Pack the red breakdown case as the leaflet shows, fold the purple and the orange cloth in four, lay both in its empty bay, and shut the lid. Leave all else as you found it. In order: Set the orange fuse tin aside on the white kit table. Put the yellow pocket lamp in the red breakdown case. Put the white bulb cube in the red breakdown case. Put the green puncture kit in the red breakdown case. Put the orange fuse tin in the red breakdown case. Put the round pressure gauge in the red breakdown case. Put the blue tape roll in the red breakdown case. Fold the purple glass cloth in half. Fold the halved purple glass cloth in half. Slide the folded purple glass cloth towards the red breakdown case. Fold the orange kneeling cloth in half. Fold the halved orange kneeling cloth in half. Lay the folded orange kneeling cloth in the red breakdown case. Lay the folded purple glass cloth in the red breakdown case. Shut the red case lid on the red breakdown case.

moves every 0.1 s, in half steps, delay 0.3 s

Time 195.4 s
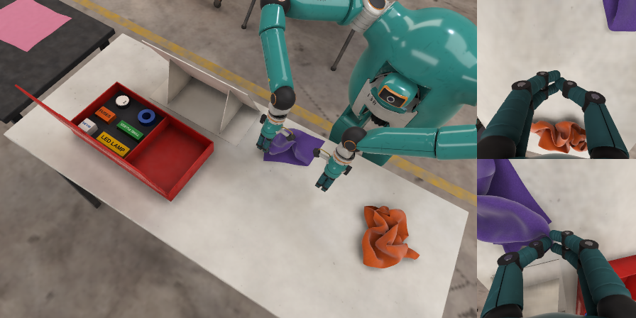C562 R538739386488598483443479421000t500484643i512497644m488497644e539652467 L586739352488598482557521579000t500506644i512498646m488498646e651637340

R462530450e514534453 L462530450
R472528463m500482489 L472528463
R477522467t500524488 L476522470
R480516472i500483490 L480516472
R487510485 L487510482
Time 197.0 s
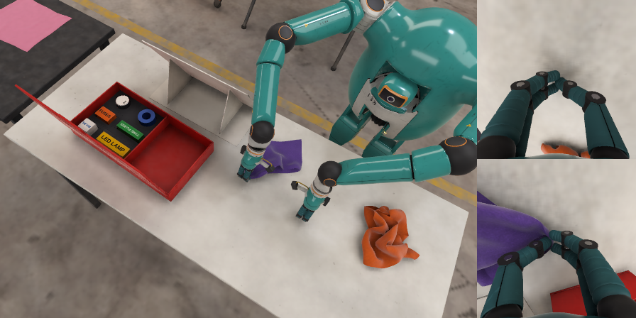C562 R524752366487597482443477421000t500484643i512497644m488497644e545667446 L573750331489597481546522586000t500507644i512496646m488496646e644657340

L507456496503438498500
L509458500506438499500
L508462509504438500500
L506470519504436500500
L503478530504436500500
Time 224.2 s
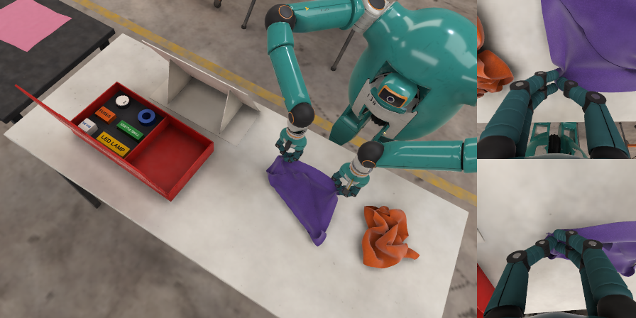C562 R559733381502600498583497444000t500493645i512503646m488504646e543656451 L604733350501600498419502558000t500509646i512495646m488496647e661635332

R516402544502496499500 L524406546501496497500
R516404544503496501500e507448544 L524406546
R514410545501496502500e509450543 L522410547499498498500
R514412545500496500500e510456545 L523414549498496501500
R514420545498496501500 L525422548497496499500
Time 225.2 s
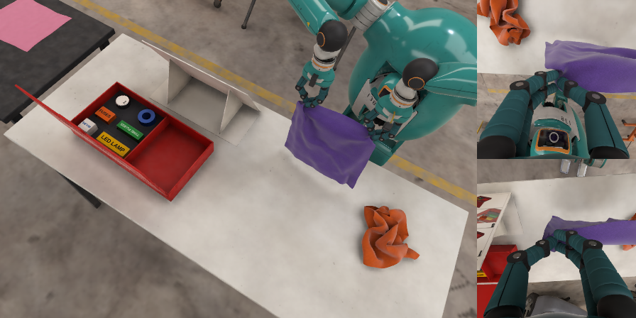C562 R568684402500600496586498448000t500493645i512504646m488504647e545631475 L614684374500600496414502552000t500509646i512495646m488496647e678606344

R504478519 L509478516
hold
hold
R497500499500500500500
L502500499
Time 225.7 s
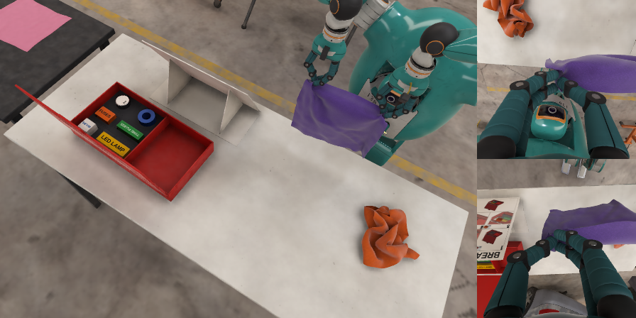C562 R571671410498600493587498450000t500493645i512504646m488504647e547625484 L618671383498600493413502550000t500509646i512495646m488496647e683597353

hold
hold
R496504500
hold
hold
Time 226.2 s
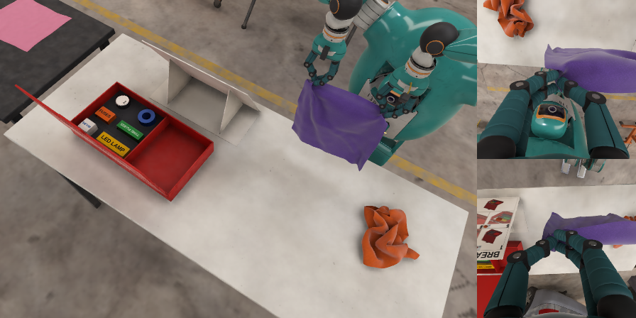C562 R571671410498600492587498450000t500493645i512504646m488504647e547625484 L618671382498600493413502550000t500509646i512495646m488496647e683597353

hold
hold
hold
hold
hold
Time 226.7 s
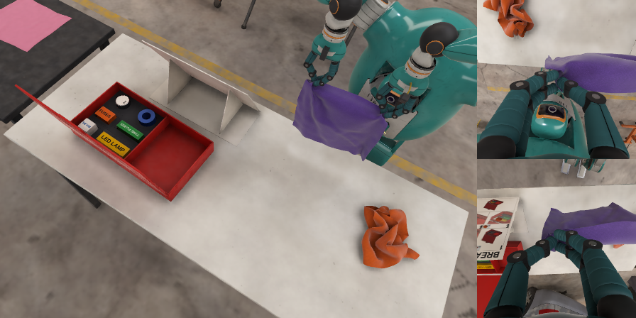C562 R571671410498600492587498450000t500493645i512504646m488504647e547625484 L617671382498600493413502550000t500509646i512495646m488496647e683597352

hold
R489524488 L492526486
R481550474 L484552472
R472568459 L473570458500500500500
R466572448498500504500 L468572447497500502500
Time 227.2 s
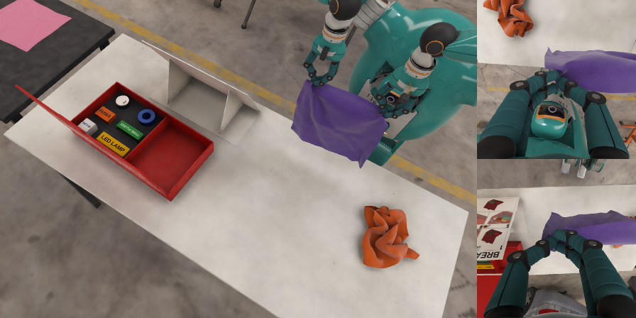C562 R570671409498600492587498450000t500493645i512504646m488504647e547625484 L617671382498600493413502550000t500509646i512495646m488496647e683597352

R463572443496500505500 L466572441495500503500
R462570441493500504500e491526459 L465570439495500503500
R461570439493500504500 L463572436493502504500
R460570438493500504500 L462572437493500504500
R460570438493500504500 L462570437493500504500
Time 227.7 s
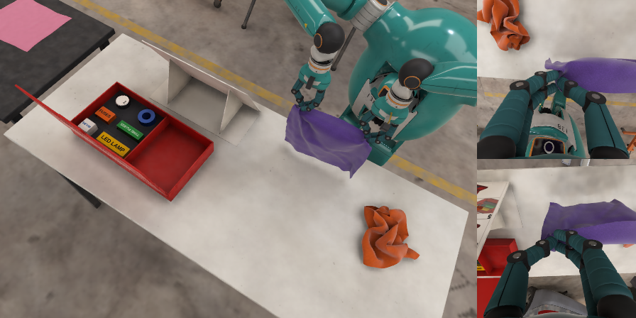C562 R563689397497600491587498450000t500493645i512504646m488504646e544632475 L610689370497600491413502550000t500509646i512495646m488496647e676604347

R458568439494500506500 L462568437493500504500e467538487
R458560439494500506500 L463562436493500504500e471536489
R460552438491500505500 L462554434493500504500e473534490
R461542439491500505500 L464542437491500505500
R463534443492500507500 L464534440491502505500
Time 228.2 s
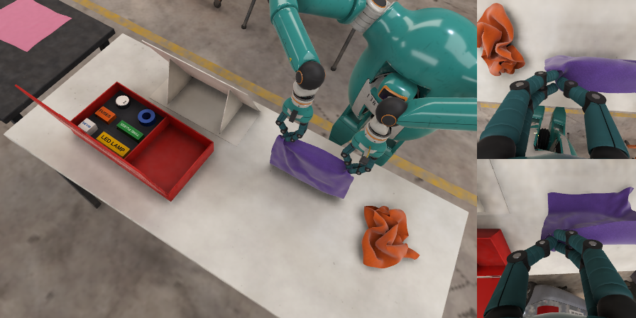C562 R553707380494599485587498451000t500493645i512503646m488504646e542641463 L600707353494599485413502549000t500509646i512496646m488496647e668614341

R462522441491502508500 L464524440490500506500
R463520443490500506500 L466520441490500506500
R466516448491500505500e510514465 L468518444491500505500
R471514457492500507500 L473516453493500504500
R481510474 L484510472
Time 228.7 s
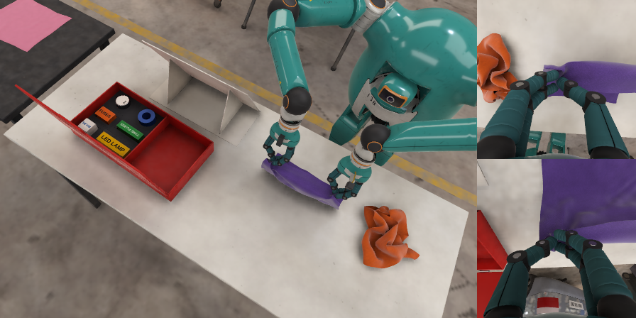C562 R544715363490597478587498450000t500493645i512503646m488503646e544649452 L591715336490597478413502549000t500509646i512496646m488496647e661623339

R491504492m500477487 L494504490
hold
hold
hold
hold
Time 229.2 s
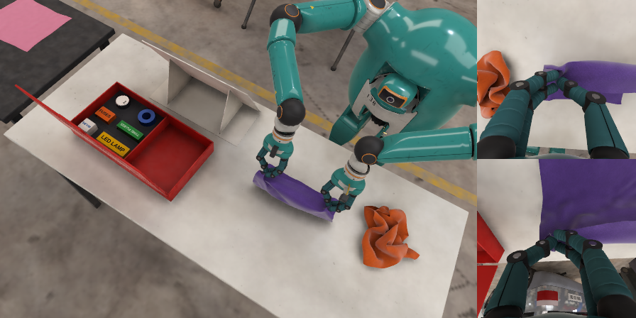C562 R539717356487596474587498451000t500493645i512503646m488503646e545651446 L586717329488596474413502549000t500509646i512496646m488496647e659627338

L501504497
hold
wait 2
R516512507514502492500 L518512503512502493500
R532526516526502485500 L532526512524502486500
R532548521526502485500 L534550515525502483500
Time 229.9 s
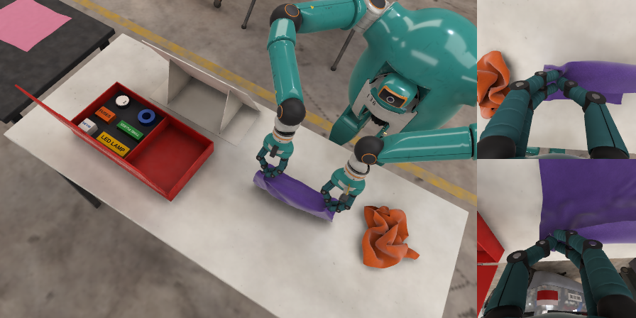C562 R539717356487596474587498451000t500493645i512503646m488503646e545651446 L586717329487596474413502549000t500509646i512496646m488496647e659627338

R523566524521502488500 L524570518522502485500
R518578527516502488500 L518580524518502487500
R514576524516502491500e505536488 L516576523516502491500e484546493
R511564524510500494500e505528493 L515564519510502494500
R512548521505500497500e499520503 L514550517505500497500
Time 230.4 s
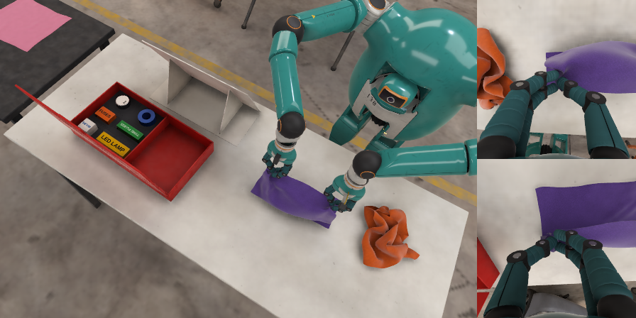C562 R546729361498600492586498449000t500493645i512503646m488503646e548656440 L593729333498600492414502551000t500509646i512496646m488496647e660635333

R509540520 L513542518
R510542522 L514544520
R510536522 L513538518
R512534521 L514538520
R512534521 L515536519
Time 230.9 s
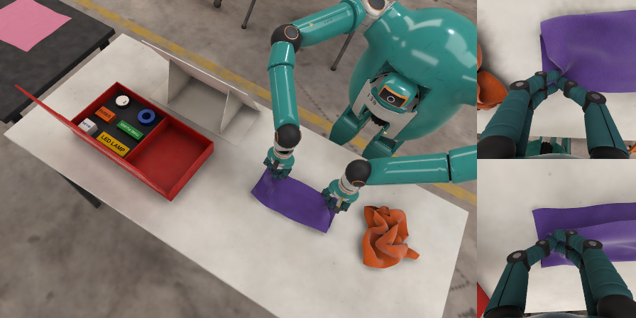C562 R550744367502600499586498448000t500493645i512503646m488503647e548664440 L596743339502600499414502551000t500509646i512496646m488496647e657643333

R508532518 L513532515i500521488
R504518511 L508522509
R500506504
hold
hold
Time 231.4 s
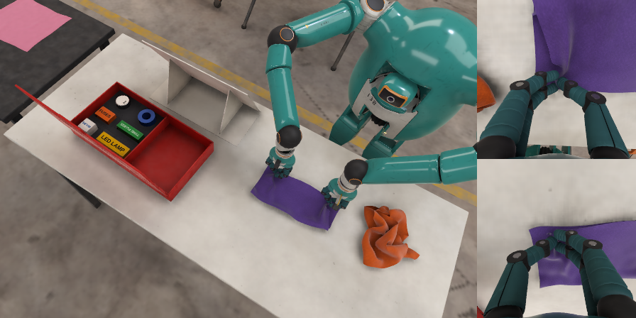C562 R553752372502600499586498448000t500493645i512503646m488504647e546668443 L599752344501600499414502551000t500509646i512496646m488496647e655646333

Rt500526484i500480489 Lm500522487
Rt500516490i500490493m500488492 Lt500481488i500511493m500512492
Rt500495498i500509499m500508498 Lt500502497i500492499m500492498
Rt500480501i500522501m500521500 Lt500518500i500478501m500479500
Rt500476502i500525502m500525501 Lt500522500i500476501m500475501
Rt500480502i500520501 Li500480501m500479501
Rt500492500i500509500m500510500 Lt500509500i500491500m500490500
Rt500498500 Lt500502500i500498500m500497500
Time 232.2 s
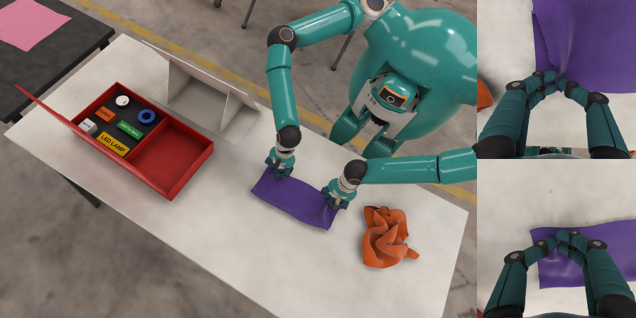C562 R553752372502600499585498448004t500489643i512510645m488510645e546668443 L599752344502600499414502551004t500511644i512490645m488491645e655647333

hold
Rm500499500 Lm500501500
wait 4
R500496500 L500496500
R500478500 L500478500
R500458500 L498456501
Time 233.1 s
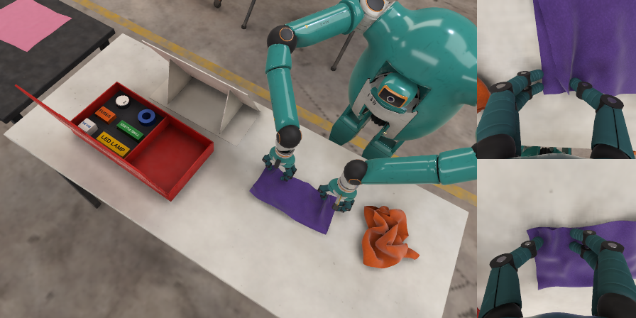C562 R553752372502600498586498448040t500471645i512528646m488528646e546668443 L599753344502600499414502552040t500529645i512472646m488472646e655647333

R503444501e498464504 L496442500
R510442501e499460505 L490440499
R532446503 L475440496503500498500
R558452504498500501500 L454440492506500494500
R580460503497500502500 L432440490508502493500
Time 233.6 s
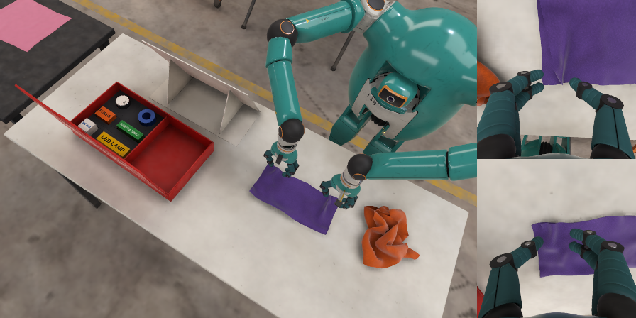C562 R553743372501600498586498448040t500471645i512528646m488528646e545663445 L599743344501600499414502551040t500529645i512472646m488472646e657642333

R597466505495500503500 L420442488510502494500
R606470504495500503500 L430456490509500495500
R606470504495500503500e518470471 L450470494507500496500
R603472503495500503500e522468467 L476484498
R599472504497500502500
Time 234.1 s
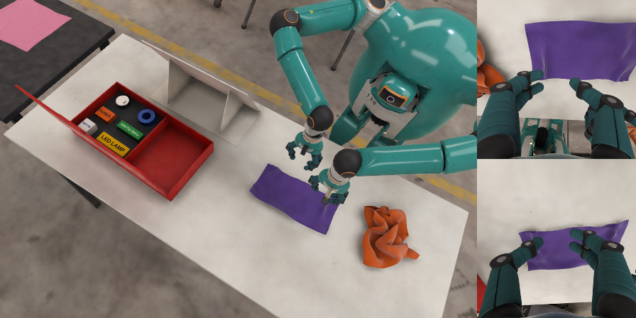C562 R573731374499600495586498448040t500471645i512528646m488528646e546655445 L583727341506600506415502552040t500529645i512472646m488472646e651642337

R580476503497500502500
R555486503 L499500498
R527494503
R507498501
hold
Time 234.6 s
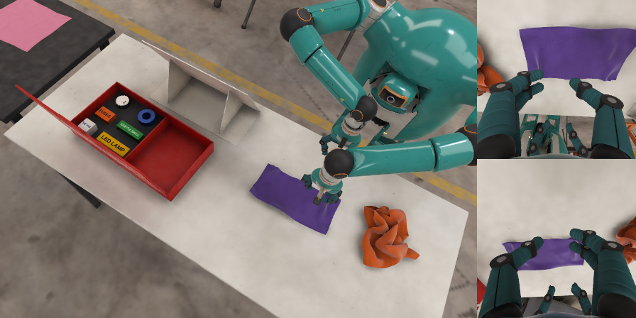C562 R597724375496600491586498448040t500471645i512528646m488528646e552647436 L579724341507599507415502552040t500529645i512472646m488472646e646645341

hold
B501500500
B510499500
B525496500
B539494500
B547493500
